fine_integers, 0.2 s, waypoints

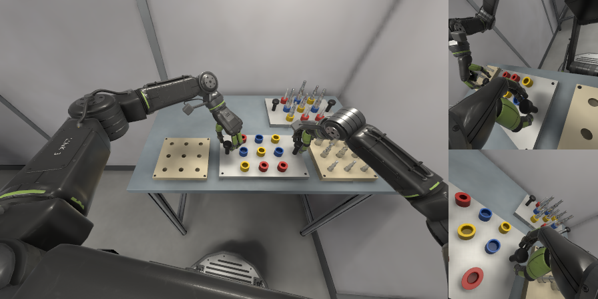R 551 -190 81, -1 -1 -100, 99 15 -1, 38, tips 14 20 125, 23 73 126, 6 72 125, -10 41 58, -22 40 52. L 505 75 83, -1 1 -100, 45 89 0, 35, tips 15 -20 124, 24 -71 125, 6 -70 125, -10 -43 56, -22 -42 51. Base. Camera 100 13 551, 62 12 -77, 18 -98 0
55126,-18983,8087,-20506,-23753,157,3769,1423,1983,12460,2335,7321,12552,591,7183,12513,-1008,4086,5787,-2191,4022,5215,50529,7498,8288,-7234,-30503,-57,3548,1536,-2001,12405,2429,-7102,12538,649,-6995,12455,-978,-4260,5567,-2179,-4224,5098,0,0,0

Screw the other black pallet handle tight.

55230,-19083,8190,-14880,-27632,-23,3840,1440,1917,12465,2336,7426,12553,594,7320,12509,-1008,3986,6387,-2091,3922,5515,50575,7663,8396,-324,-31369,90,3660,1536,-2101,12405,2430,-7242,12535,649,-7233,12452,-978,-4160,5867,-2179,-4124,5398,5,-1,-4
